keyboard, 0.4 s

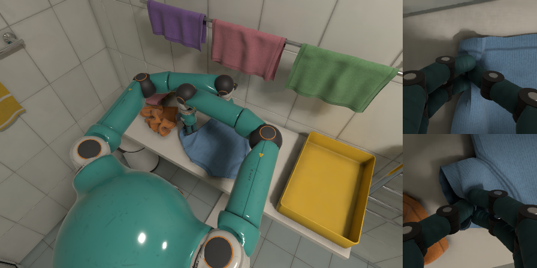R -76 755 609, -6 99 16, 50 17 -85, 0, tips 0 -6 143, 12 6 145, -12 7 145. L 87 765 724, 8 93 35, 73 19 -65, 0, tips 0 7 144, 12 -3 145, -12 -6 146. Base. Camera 1667, -2 79 61, 100 2 0

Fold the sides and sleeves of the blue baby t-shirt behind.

R> d30 r12 s23 i5 q12 j1 L> d14 r4 s11 i4 q1 j4
